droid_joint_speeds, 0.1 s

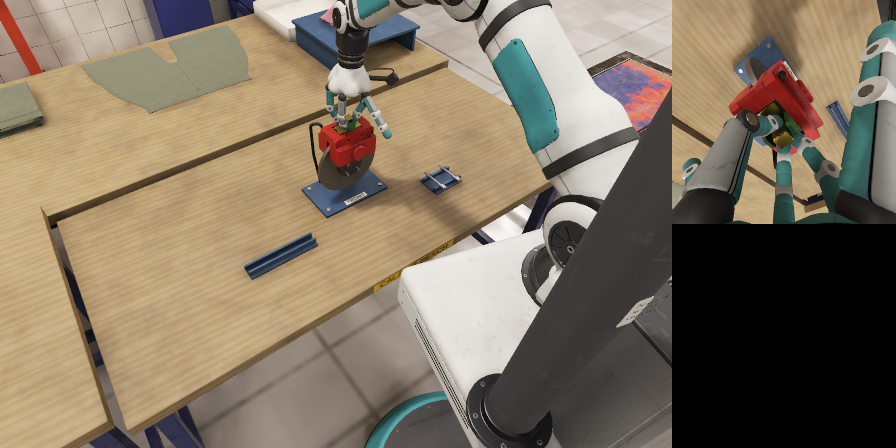R joints -7 51 72 5 59 -100, 710 101 244, -3 7 -100, -25 96 7, 10, tips 0 -16 146, 112 -37 130, 5 9 147, -7 9 147, -113 -37 129. Torso joints 805. Base. Camera -167 412 892, 64 -20 -74, -32 -95 -2

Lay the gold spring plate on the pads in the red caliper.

[0.00, 0.01, -0.01, 0.00, -0.01, 0.00, 1.00, 0.000, 0.000, 0.000, 0.000, 0.000, 0.000, 0.000, 0.000, 0.000, 0.000, 0.000, 0.000, 0.000, 0.000, 0.000, 0.000, 0.000, 0.000, 0.00]
